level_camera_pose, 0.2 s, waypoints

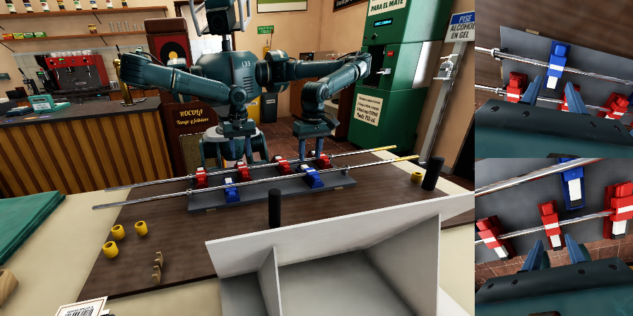R -12 327 729, 0 100 0, -98 0 -17, 43. L 222 327 671, 0 100 0, -99 0 -17, 46. Base. Camera 438, -3 43 90, 100 7 0
R497582432500600500402500483043 L556582418500600500401500483046 B500500500

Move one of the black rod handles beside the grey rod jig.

R497580432500600500401500483043 L556580418500600501401500483046
